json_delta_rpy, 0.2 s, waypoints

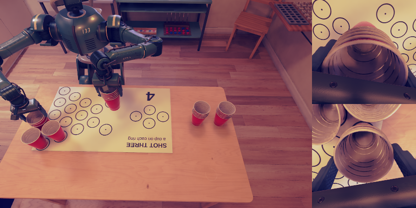R 520 -202 146, 0 0 -100, 34 -94 0, 90. L 473 230 297, 0 0 -100, 1 -100 0, 91. Base. Camera 1020 452 975, -58 0 -81, -1 100 1

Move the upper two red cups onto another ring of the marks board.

{"right": {"position": {"x": 0.2, "y": 0.1, "z": 3.9}, "grip": 0.81}, "left": {"position": {"x": -0.1, "y": 0.0, "z": 0.2}, "grip": 0.80}}
